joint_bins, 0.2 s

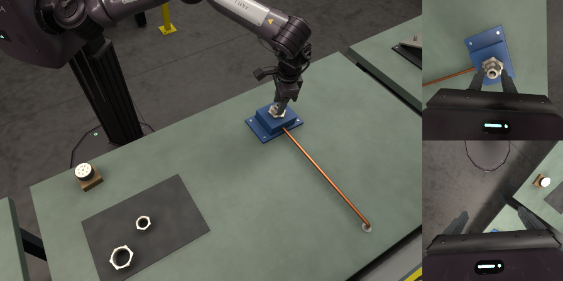R joints 147 8 -103 94 -84 56 172, 375 24 1197, 0 0 -100, 0 100 0, 110. L joints 58 124 -96 54 -72 33 140, -45 779 945, 0 0 -100, -90 -44 0, 36. Torso joints 700. Base. Camera 598 789 1642, -52 -20 -83, -35 94 0

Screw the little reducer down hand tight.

128 128 128 128 128 128 128 255 128 128 128 128 128 128 128 1 128 128 128 128
